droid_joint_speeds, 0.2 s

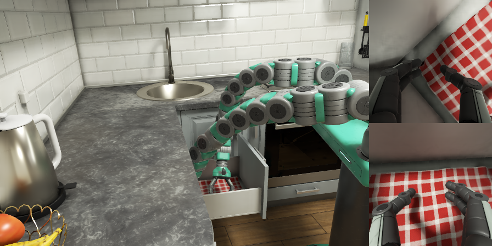R joints -13 30 22 19 49 15 -85, 576 -153 445, 4 58 -82, 98 13 14, 60, tips 0 -39 146, 12 38 147, -12 37 146. L joints -7 33 -12 9 160 -8 -77, 776 -87 455, 34 -10 -93, -52 -85 -10, 37, tips 0 28 146, 12 -26 147, -12 -26 147. Camera 598 1084 1324, 11 -93 -36, -99 -9 -6

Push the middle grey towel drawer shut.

[0.00, 0.00, 0.00, 0.00, 0.00, 0.00, 0.00, 0.53, 0.000, 0.000, 0.000, 0.000, 0.000, 0.000, 0.000, 0.000, 0.000, -0.30, -0.14, 0.08, 0.20, -0.19, 0.15, 0.59, 0.71, 0.000, 0.000, 0.000, 0.000, 0.000, 0.000, 0.000, 0.000, 0.000]
